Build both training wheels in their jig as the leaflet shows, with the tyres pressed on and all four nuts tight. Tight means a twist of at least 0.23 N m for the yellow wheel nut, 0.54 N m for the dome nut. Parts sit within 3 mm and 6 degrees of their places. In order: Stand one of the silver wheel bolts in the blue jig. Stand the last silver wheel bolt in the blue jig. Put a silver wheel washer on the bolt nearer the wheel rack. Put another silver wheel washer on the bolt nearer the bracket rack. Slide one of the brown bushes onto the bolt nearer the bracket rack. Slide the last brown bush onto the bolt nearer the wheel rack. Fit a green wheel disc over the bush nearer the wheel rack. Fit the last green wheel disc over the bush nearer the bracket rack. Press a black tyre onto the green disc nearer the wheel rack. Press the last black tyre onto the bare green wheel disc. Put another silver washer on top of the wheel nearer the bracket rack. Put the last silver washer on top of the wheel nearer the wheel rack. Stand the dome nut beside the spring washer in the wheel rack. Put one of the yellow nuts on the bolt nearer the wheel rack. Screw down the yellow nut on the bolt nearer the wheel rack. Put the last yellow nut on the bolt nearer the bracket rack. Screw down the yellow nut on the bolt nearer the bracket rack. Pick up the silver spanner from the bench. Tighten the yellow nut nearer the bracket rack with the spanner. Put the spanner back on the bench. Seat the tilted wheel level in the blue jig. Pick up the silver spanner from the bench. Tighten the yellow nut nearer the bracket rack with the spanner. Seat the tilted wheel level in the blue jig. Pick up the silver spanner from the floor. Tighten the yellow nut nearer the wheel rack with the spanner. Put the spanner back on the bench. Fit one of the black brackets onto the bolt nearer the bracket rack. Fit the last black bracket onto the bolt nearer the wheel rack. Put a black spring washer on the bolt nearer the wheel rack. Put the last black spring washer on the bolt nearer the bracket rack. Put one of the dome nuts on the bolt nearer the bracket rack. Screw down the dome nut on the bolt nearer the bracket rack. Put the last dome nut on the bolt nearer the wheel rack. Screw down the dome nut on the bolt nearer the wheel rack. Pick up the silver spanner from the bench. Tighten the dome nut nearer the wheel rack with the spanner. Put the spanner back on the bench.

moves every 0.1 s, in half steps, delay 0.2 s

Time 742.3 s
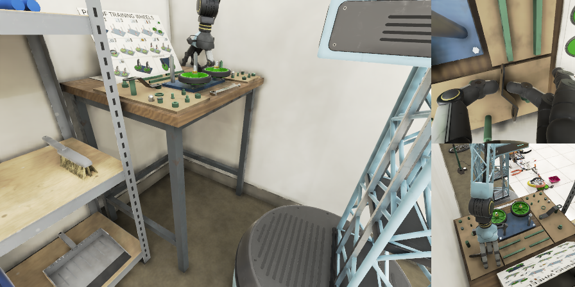C529 R485544532489599512432484572018t500477658i530612667m500519660r470611667e528392453

R500496500495496495500t500498501m500502500r500507494
R498488502488486489500t500495501i500502498m500506500r500505496
R510486510488480487500t500491501i500505496m500509500
R536492524492480490500t500488502i500505496m500511500
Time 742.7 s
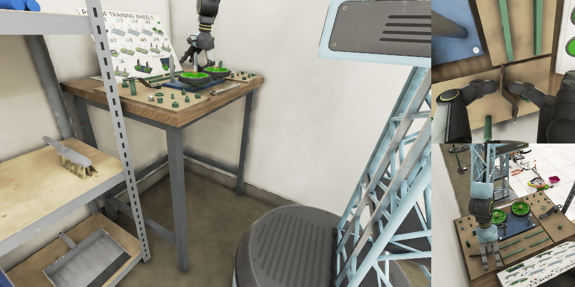C529 R485544532491599509430487571021t500477658i530621661m500521660r470623659e527393453

R546500526495484495500t500490501m500509500e516510520
R534502513
R516500499
R510498492t500499499
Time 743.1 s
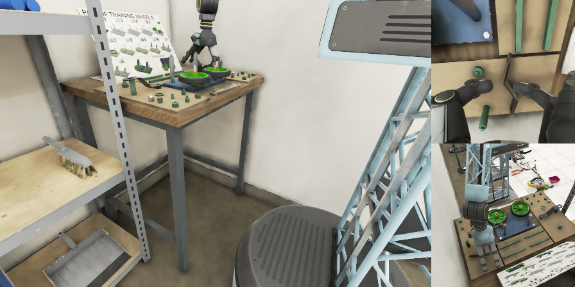C529 R492543536496600503421495561043t500466659i530624658m500532660r470624657e529395456

R511498494
R511500494
R511500494
R511500494
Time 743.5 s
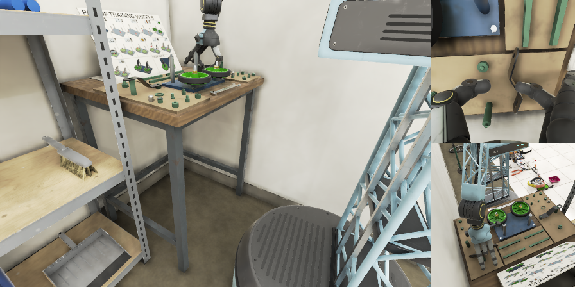C529 R494542535496600503421495561046t500464658i530623658m500534660r470624657e530393456

R513500496
R513500496
R513500496m500499500
R513500495
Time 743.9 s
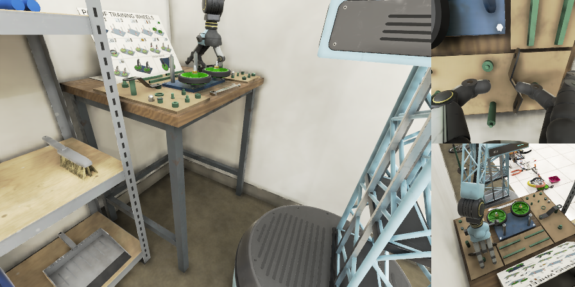C529 R496542534496600503421495561046t500464658i530623658m500534660r470624657e532392456

R511500496m500499499
hold
hold
hold
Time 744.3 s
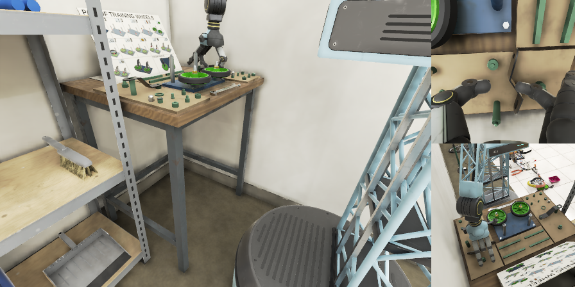C529 R499543534496600503421495561046t500464658i530623658m500534660r470624657e533391456

hold
Rm500500501
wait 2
R489490496
R477482491500502500500m500498500
R463484480500508500500t500503500m500495500
R459498471500516500500t500505500m500493500
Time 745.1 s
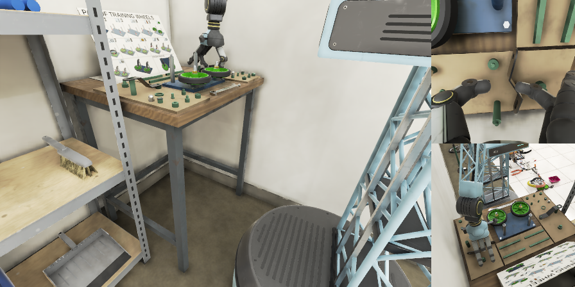C529 R497541533495600503421495561046t500464658i530623658m500533660r470624657e532390455

R453506468500520500500t500508500m500491500
R457508471500520498500t500510500m500490500
R473510480t500511500m500495500
R489516492500504500500m500495500
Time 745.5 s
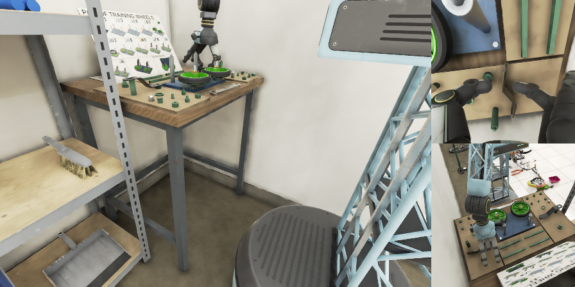C529 R489541528496600504429495570033t500469658i530623658m500526660r470624657e525390450

R500516500t500498499i500501499m500497499r500499501
R500516500t500497500m500498500r500500499
Rt500500499m500498500
Rt500500499i500502498m500499500r500501499
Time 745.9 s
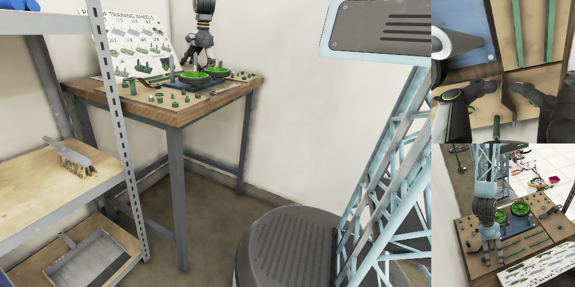C529 R487544526496600504431495572020t500476658i530623659m500520660r470624657e523392450

Rt500503499i500501499m500496499r500499501
Rt500502500i500502498m500499500r500501500
R500500500t500501500
Rt500501500m500499500
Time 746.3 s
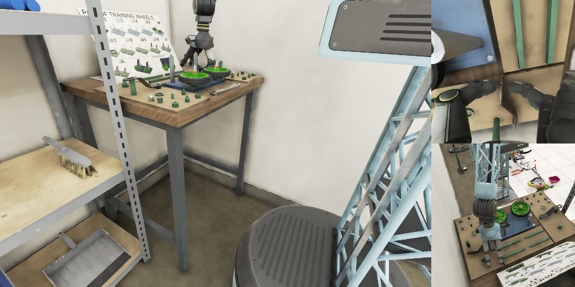C529 R487545526496600504431495572018t500476657i530622660m500517660r470624657e523392450

Rt500504500m500496500
Rt500505500m500495500
Rt500505500m500495500
Rt500505500m500495500
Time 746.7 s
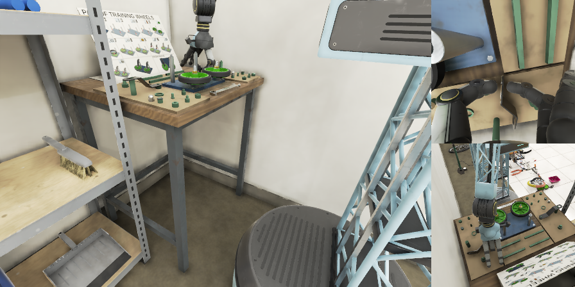C529 R487545526496600504431495572014t500478658i530622660m500515660r470625657e523392450

Rt500504500m500495500
Rt500504500m500495500
Rt500504500
Rt500504500m500499500
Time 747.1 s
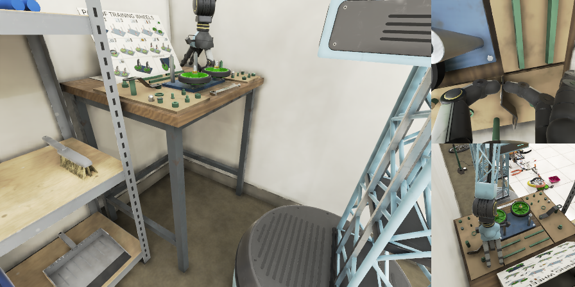C529 R487545526496600504431495572003t500483658i530622660m500510660r470625657e523392450

Rt500500499m500498498r500499501
Rt500502498i500499500m500495497r500496503
Ri500494504m500494496r500491507
Rt500503498i500492506m500494497r500492507
Ri500494505r500492506
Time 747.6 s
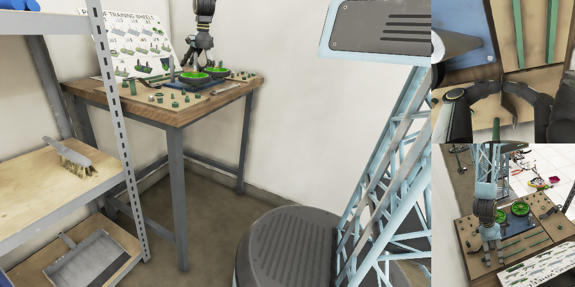C529 R487545526496600504431495572000t500485658i530619662m500508660r470622659e523392450

Ri500497502r500492506
Rr500492506
Ri500499501r500497502
Ri500496502
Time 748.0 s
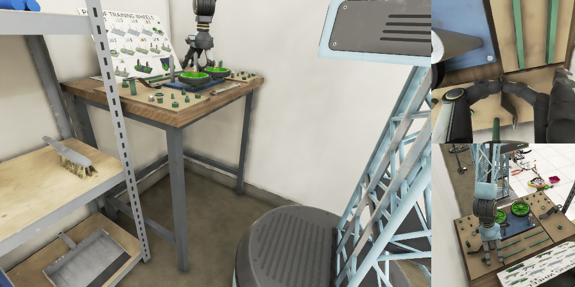C529 R487545526496600504431495572000t500485657i530609669m500507659r470609670e523392450

R494500501500504500500
R490500500500506500500r500499501
R485500501500508500500i500495502r500497502
R485498501500508500500i500494503
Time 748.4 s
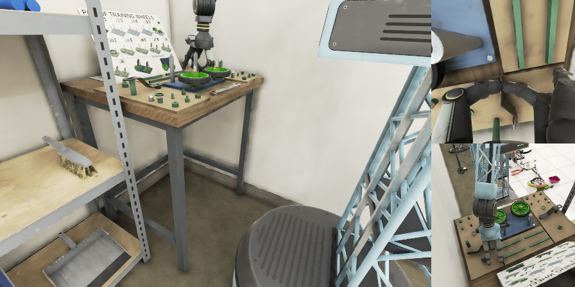C529 R486545526496600504432495573000t500485657i530605672m500507659r470608670e522393450

R485500501500508500500i500494503r500499500
R487500502500508500500i500494503
R487500502500508500500r500499500
R485498501500508500500i500496502r500496502
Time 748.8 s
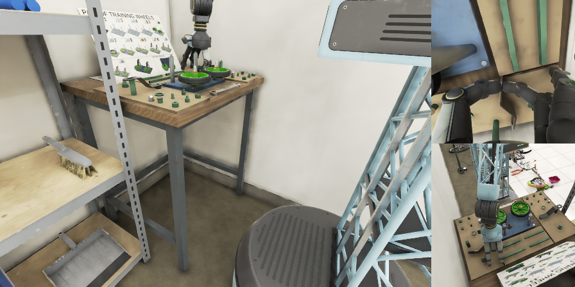C529 R483545526497600504436495577000t500485657i530599674m500507659r470605672e520394449

R484500501500508500500r500494503
R485500501500506500500
R491500502500504500500r500495502
Rr500495502
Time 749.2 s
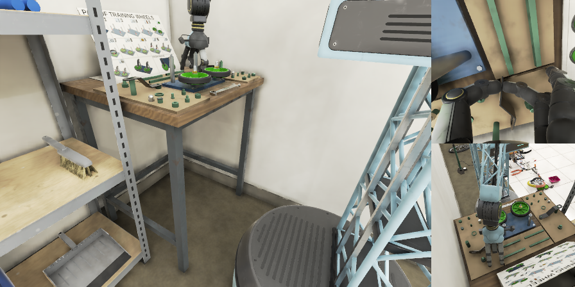C529 R480545527497600504441495581000t500485657i530595676m500507659r470601673e518396448

hold
hold
hold
R502498498505500507500
R505496497507500514500
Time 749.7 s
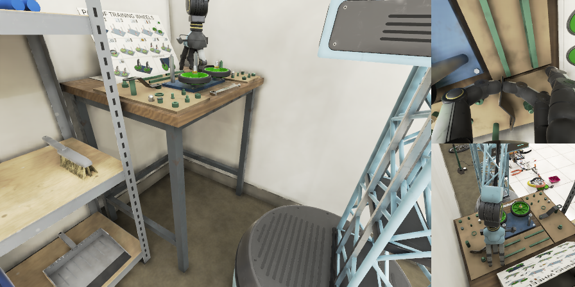C529 R479545527497600504442495581000t500485657i530595677m500507659r470596676e517396448

R507494497509500516500
R504494499509500516500
R503496496511500518500
R505494497511500518500
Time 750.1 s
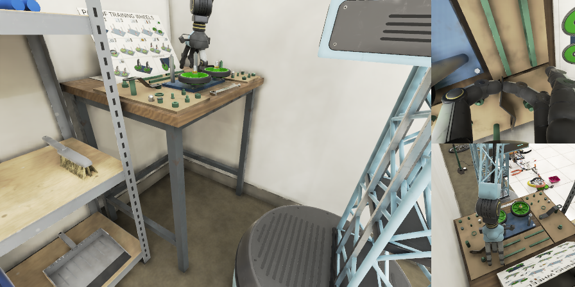C529 R480544527489599509443486581000t500485657i530595677m500507660r470596676e524391450

R507496497509500518500
R502496498509500518500
R505498497509500518500
R505496495509500516500
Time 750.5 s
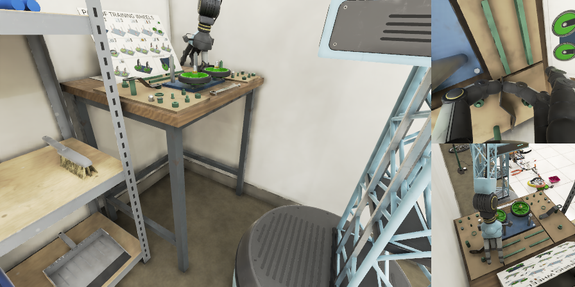C529 R480543526477596516445474579000t500485657i530595677m500507660r470596676e535386454

R505496497509500516500
R505496497509500518500
R507498497509500518500
R507498497511500518500
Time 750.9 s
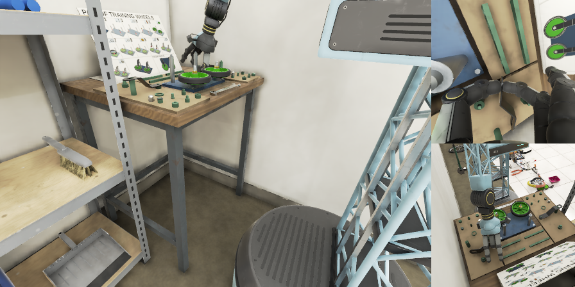C529 R481543526466592522449463577000t500485657i530595677m500507660r470596676e550385460

R505500497511498518500
R507498497509500518500
R507500497509500518500
R503498496508500520500
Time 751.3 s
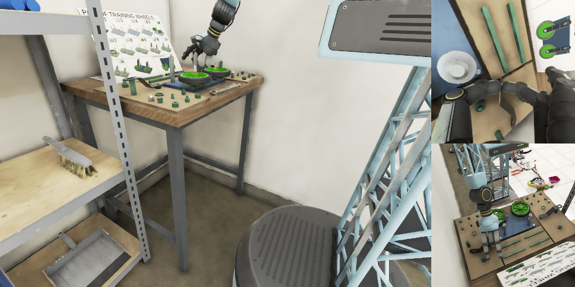C529 R482542525456585528454451574000t500485657i530595677m500507660r470596676e569389469

R505500497508498520500e617564546
R506498499511498518500
R505500497511500518500
R503500496509500518500
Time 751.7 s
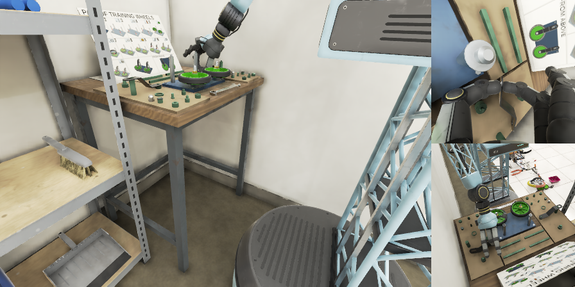C529 R482542525446577533460442571000t500485657i530595677m500507659r470596676e589399477

R505502497508500520500e603584527
R507500497509500518500
R505500497505500513500
R504498509500500500500
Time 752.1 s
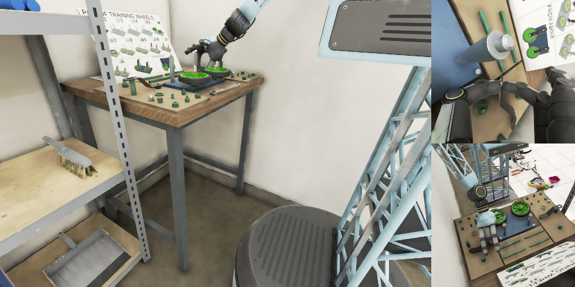C529 R482541524438569538467433567000t500485657i530595677m500507659r470596676e604410482

hold
R505498505500500500500
hold
hold
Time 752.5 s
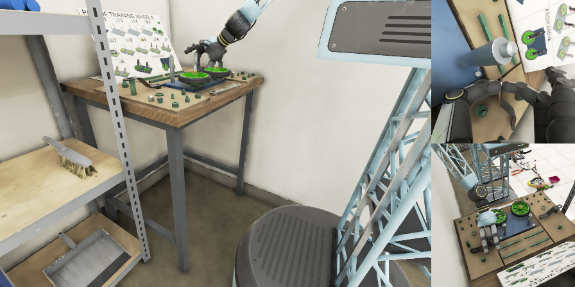C529 R482541524438568538467433567000t500485657i530595677m500507659r470596676e604410482

hold
Re482484496
Re469474492
R498502500e461470490
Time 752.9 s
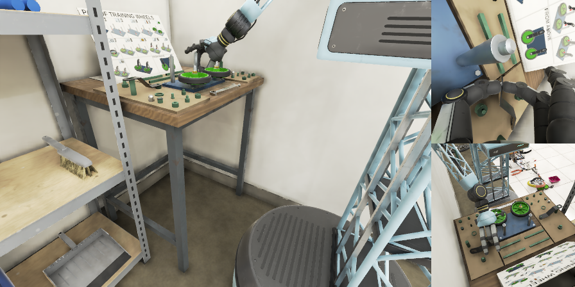C529 R482541525438568538467433567000t500485657i530595677m500507659r470596676e603409481

Re459472490
R498498498e459470490
Re460472488
Re460472488
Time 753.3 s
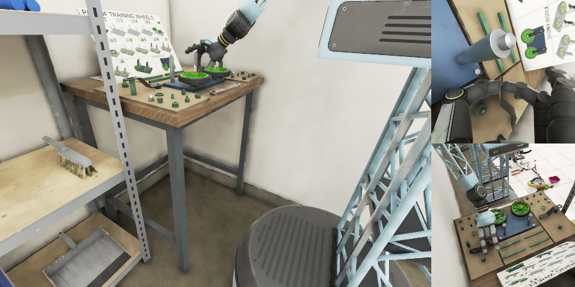C529 R483541525438568538467433567000t500485657i530595677m500507659r470596676e596403479

Re458474485
Re458474485
Re456476485
R500500500e454476485
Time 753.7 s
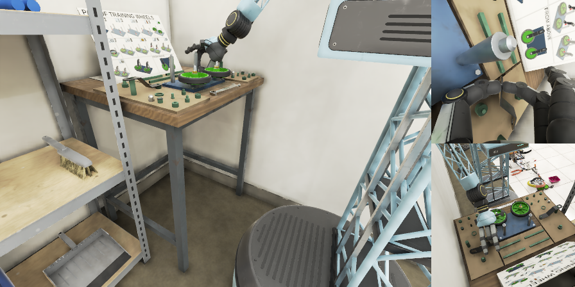C529 R483541525437568538467433567000t500485657i530595677m500507659r470596676e588398477

Re452476484
Re453478482
R502498502e451478482
Re447478479
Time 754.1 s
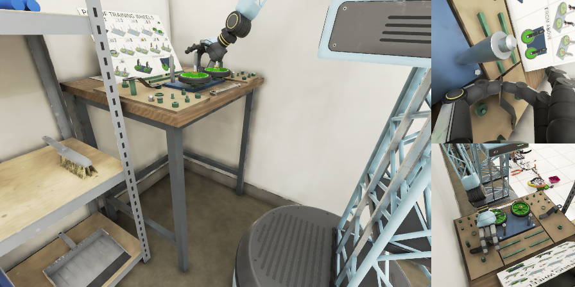C529 R483541525437568538467433567000t500485657i530595677m500507659r470596676e579394474

Re443478478
Re442482476
Re440482476
R500500498e442484476
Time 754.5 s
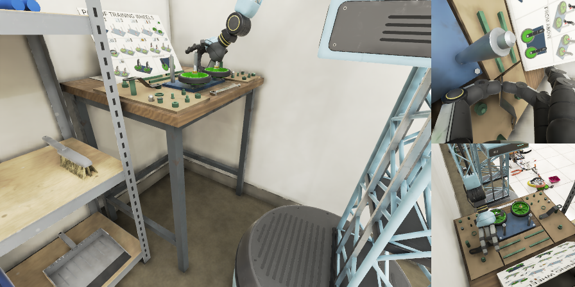C529 R483541525437568538467433567000t500485657i530595677m500507659r470596676e569390470

hold
R498500498
hold
hold
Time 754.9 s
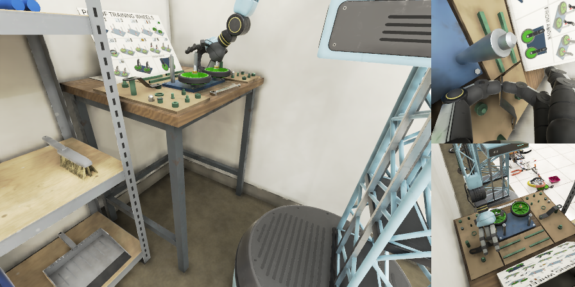C529 R483541525437568538467433567000t500485657i530595677m500507659r470596676e561388467

R500502500
R500504502t500502499m500496498r500499500
R499502504t500501500m500499500
R499498506t500499500m500501500r500501500
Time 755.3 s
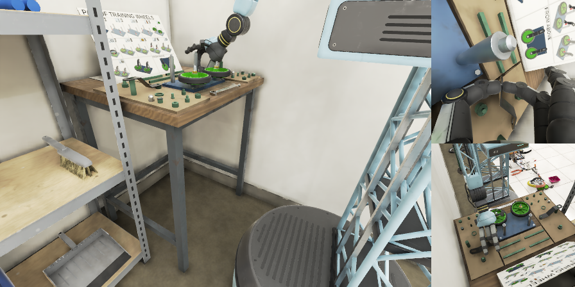C529 R483541525438568538467433567000t500485657i530595677m500507659r470596676e561389467

R499494506r500501500
R499492506t500500499m500499499
R499492506m500499499
R499492506t500498500m500502500
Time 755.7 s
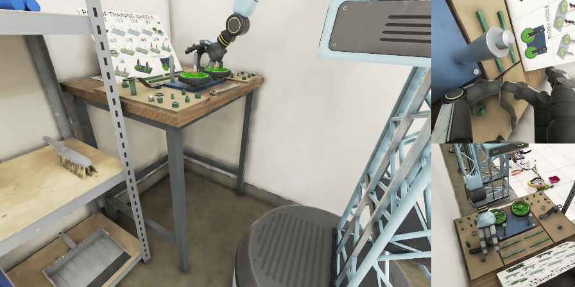C529 R482541526438569538467433567001t500484658i530595677m500509660r470596676e562388467

R497496504t500494500i500504498m500507499r500503498
R498498502t500488502i500517491m500514500r500516491
R502496498t500489501i500519489m500513500r500519489
R507492497t500494500i500516490r500519488
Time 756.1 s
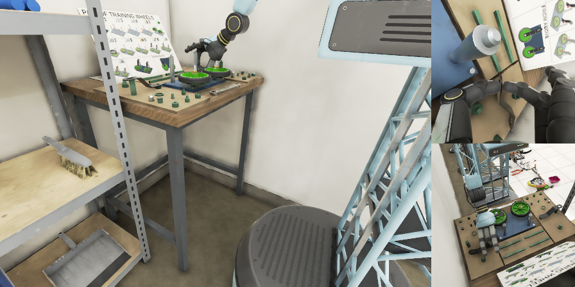C529 R482540527438568538467433567007t500481658i530596676m500512659r470597675e562388467

R507490493t500499499i500513491r500514490
R506490491i500512491m500501500r500510492
R506490493t500502500
R507490493i500505495r500504497
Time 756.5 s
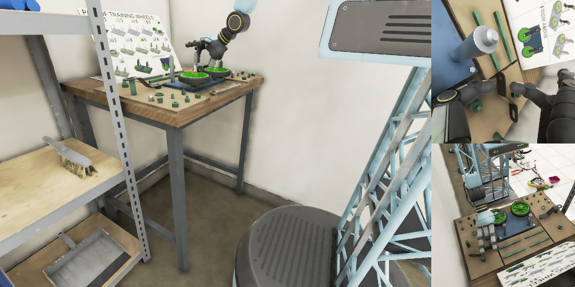C529 R483538526438568538467433567026t500474658i530617663m500523660r470619661e563386466

R509490496
R509488496i500503497
R509486494
R510484492
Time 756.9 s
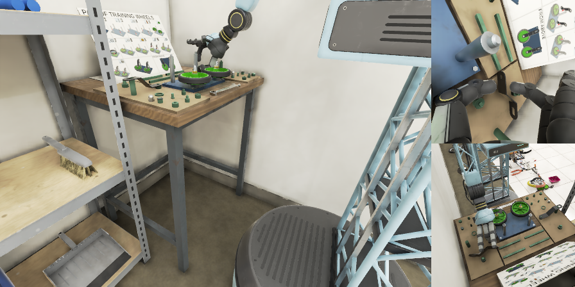C529 R485536525438568538467433567024t500475658i530620661m500523660r470625657e565384464

R509484494
R511482494i500505496
R511482494t500499500
R511482494i500503497
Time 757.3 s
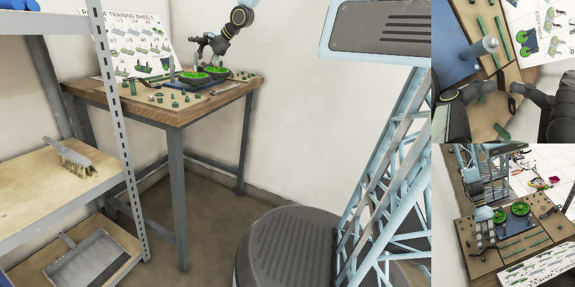C529 R487533524438568538467433567024t500476658i530622660m500523660r470625657e567381463

hold
R502496498
hold
hold
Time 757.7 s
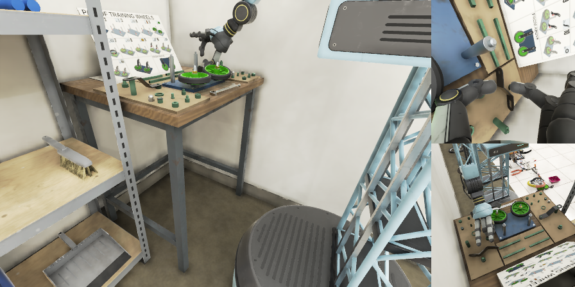C529 R488530523438568538467433567024t500475658i530625656m500523660r470625657e568379461

hold
R500502500
R500504502
R500504502
R500504502
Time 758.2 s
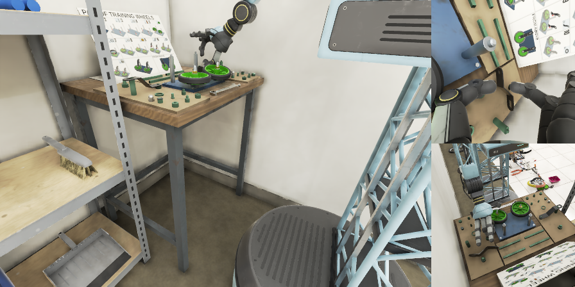C529 R488531523438568538467433567024t500475658i530625656m500523660r470625657e568380461

R498504502
R498506502
R500506502
R500506502
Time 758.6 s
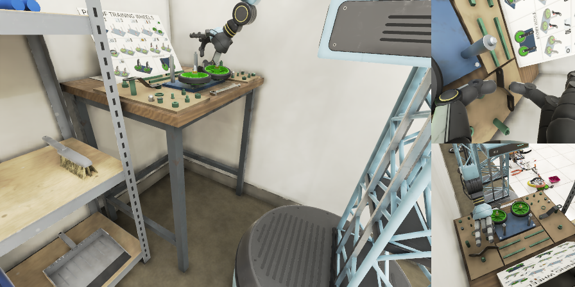C529 R488531524438568538467433567024t500475658i530625656m500523660r470625657e568380462

R500504502
R499504504
R499504504
R499506504
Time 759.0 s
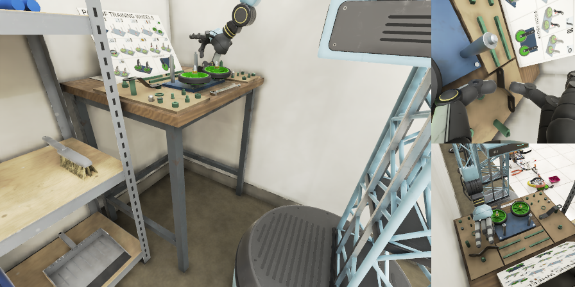C529 R488533524438569538467433567024t500475658i530625656m500523660r470625657e568381463

R497504505
R496502507
R496500507
R498502508
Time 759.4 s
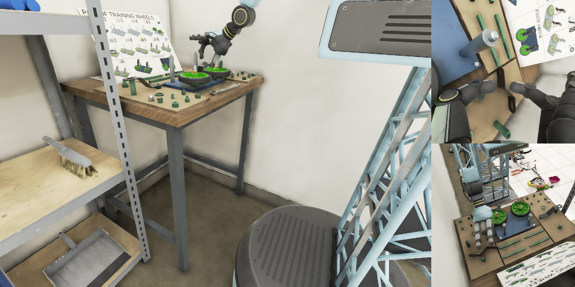C529 R487534525438568538467433567025t500475658i530625656m500523660r470625657e568382464

R496502507
R497502505
R497500504
R502500502
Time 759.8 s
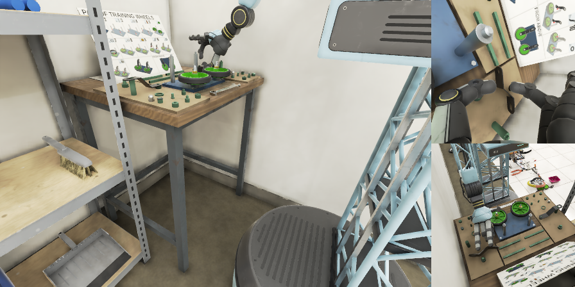C529 R487534527438569538467433567025t500475658i530625656m500523660r470625657e568383464

R500500500
R500500500
hold
hold
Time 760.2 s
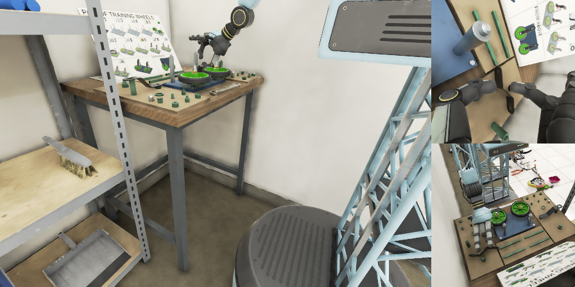C529 R487534527438568538467433567025t500475658i530625656m500523660r470625657e568384465

hold
R499490504500498488500
R500482510501496476500
R498474512502496468500
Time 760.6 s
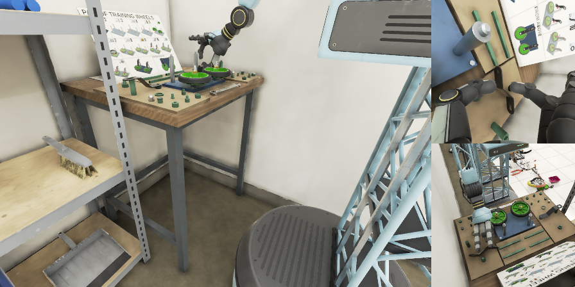C529 R487534527439570538465434567025t500475658i530625656m500523660r470625657e567383464

R502476513503496466500
R502474513503498466500
R500476512500498467500t500498500m500502500
R500482512498496467500
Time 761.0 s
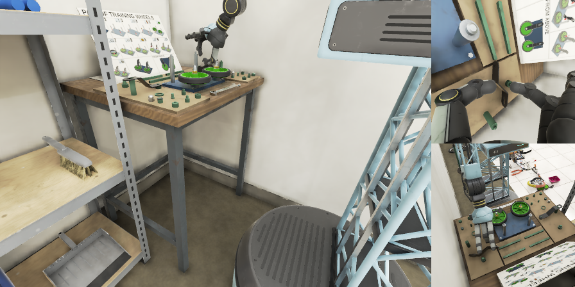C529 R487529530455581537450442564025t500475658i530625656m500523660r470625657e560376456

R502490513498494467500
R504492511498492469500t500496500m500504500
R502492509498492469500t500498500m500501500
R506492511498492469500t500495500m500504500
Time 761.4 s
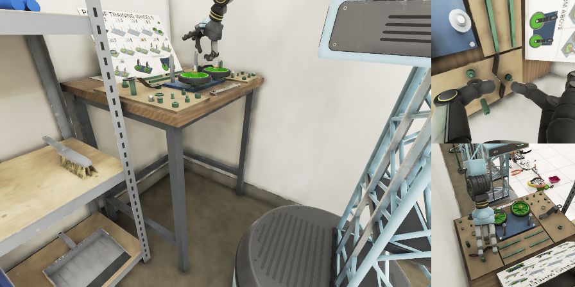C529 R488527532472589535436455562029t500473658i530625656m500525660r470625657e558375455

R504494511500494469500t500499500m500501500
R504494511500494469500t500496500m500504500e472512498
R504496511500494471500t500495500m500505500
R508510512489492482500
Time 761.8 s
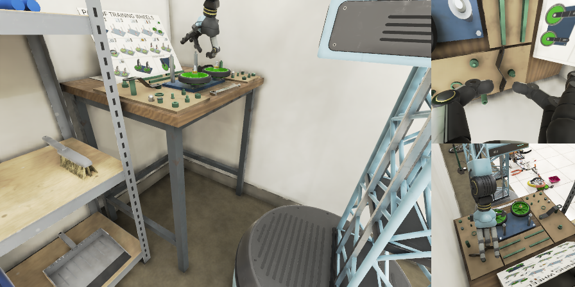C529 R489525534490594534425471559035t500470658i530625656m500528660r470625657e554377455

R506524511479488492500
R509532516472484498500
R505532515469482500500
R504532513469482500500
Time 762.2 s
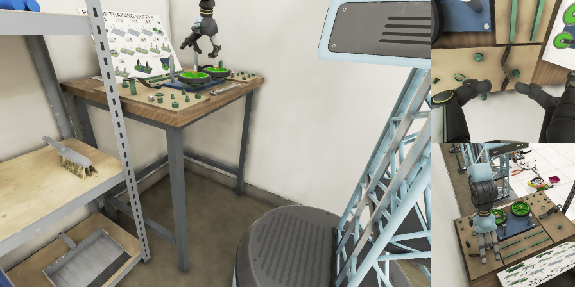C529 R491529537496598522418485555043t500466657i530625656m500532660r470625657e559386464

R502530511472482498500
R504520509
R501508504494496501500
hold
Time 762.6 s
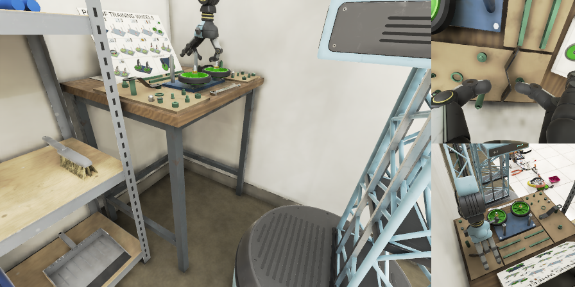C529 R492535539496600503412495547044t500465658i530625656m500533660r470625657e566399474

hold
hold
hold
hold
